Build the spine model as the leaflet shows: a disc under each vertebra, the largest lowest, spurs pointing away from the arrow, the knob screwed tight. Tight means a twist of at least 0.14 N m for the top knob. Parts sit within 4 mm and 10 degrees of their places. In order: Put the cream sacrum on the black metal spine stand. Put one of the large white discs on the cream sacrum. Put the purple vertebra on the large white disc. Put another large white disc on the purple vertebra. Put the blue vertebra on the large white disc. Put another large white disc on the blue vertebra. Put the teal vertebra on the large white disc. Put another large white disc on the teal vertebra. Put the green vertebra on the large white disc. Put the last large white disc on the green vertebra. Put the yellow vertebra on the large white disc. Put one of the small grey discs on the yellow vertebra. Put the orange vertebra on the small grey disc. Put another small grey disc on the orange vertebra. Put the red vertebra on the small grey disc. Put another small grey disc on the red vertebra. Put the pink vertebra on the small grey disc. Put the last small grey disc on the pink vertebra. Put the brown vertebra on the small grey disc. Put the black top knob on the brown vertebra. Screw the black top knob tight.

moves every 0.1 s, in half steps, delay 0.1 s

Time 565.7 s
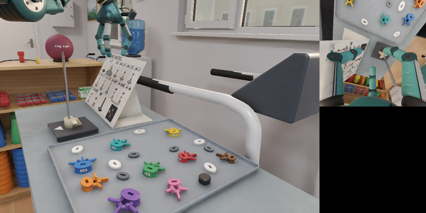C518 R465512443500600500412499452062t500461653i533519652m466520652e427481378

R586536501502484499500
R576536503502486499500
R565532503502488499500
R546524502502492499500
R528516500501494497500
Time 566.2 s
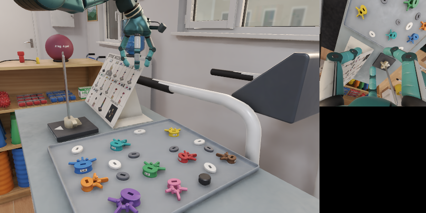C518 R486521443499600500419499441062t500461653i533519652m466520652e439475376

hold
R503502501
R500500500
hold
hold
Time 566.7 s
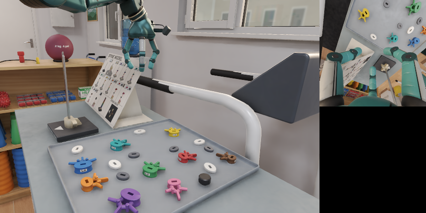C518 R488523443500600500421500439062t500461653i533519652m466520652e441473376

R500506500
R500516500e500514500
R500526500e501528502
R500536500e501540502
R500544500e500542500
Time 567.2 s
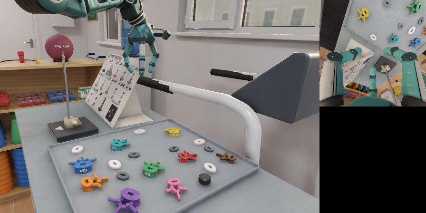C518 R488527443500600500421500439062t500461653i533519652m466520652e441476376

R500552500e500540500
R500548500e500538500
R500538500e500538500
R500536500e500538500
R500536500e500538500
